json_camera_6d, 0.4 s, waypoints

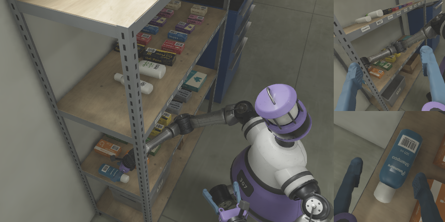R -264 321 1515, -57 53 63, 19 -66 73, 88. L 190 279 1012, -25 -65 72, 97 -18 18, 100. Camera 1404, 0 -69 -72
{"right": {"position": [-0.264, 0.321, 1.515], "rotation": [-0.796, -0.539, -0.275, 0.194, -0.658, 0.727], "gripper": 0.088}, "left": {"position": [0.190, 0.279, 1.012], "rotation": [-0.010, -0.739, -0.674, 0.968, -0.176, 0.179], "gripper": 0.100}}

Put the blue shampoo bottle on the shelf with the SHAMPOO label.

{"right": {"position": [-0.299, 0.344, 1.575], "rotation": [-0.724, -0.665, -0.185, 0.395, -0.618, 0.680], "gripper": 0.088}, "left": {"position": [0.190, 0.279, 1.012], "rotation": [-0.010, -0.739, -0.674, 0.968, -0.176, 0.179], "gripper": 0.100}}
